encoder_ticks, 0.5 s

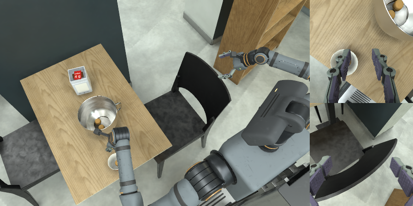R joints -12 77 117 88 -39 142, 517 -285 968, 57 47 -68, 76 -61 22, 106. L joints -2 51 118 36 -91 -119, 474 395 901, 33 19 -92, 64 -76 8, 42. Torso joints 711. Camera 3 432 2050, 42 -25 -87, -54 -84 -1
1908,2926,3376,3053,1606,3659,106,2027,2630,3385,2461,1018,689,42,711

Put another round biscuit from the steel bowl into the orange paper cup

1909,2924,3376,3052,1604,3658,106,2305,2294,3204,2146,933,364,42,711
